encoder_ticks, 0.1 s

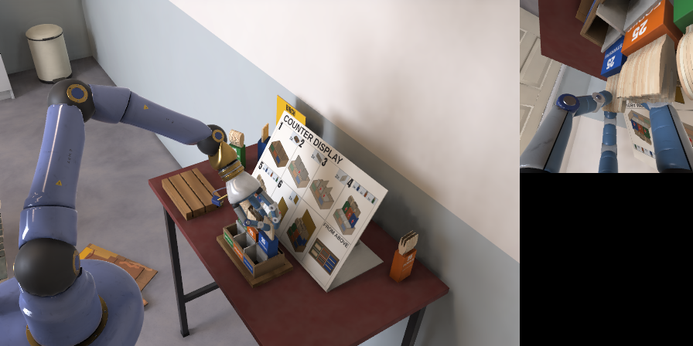R joints -52 55 -61 104 4 41 9, 539 -94 943, 9 -68 -73, 99 -4 16, 13, tips 0 0 142, 18 16 149, -13 14 148. Torso joints 536. Base. Camera -109 -731 1812, 55 57 -61, 72 -69 1
1452,2674,1349,3229,2093,2515,2154,13,0,0,142,18,16,149,-13,14,148,536,0,0,2048

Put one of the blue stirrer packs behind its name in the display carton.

1499,2597,1388,3254,2126,2479,2110,9,0,17,129,11,0,146,-7,-4,142,536,0,0,2048
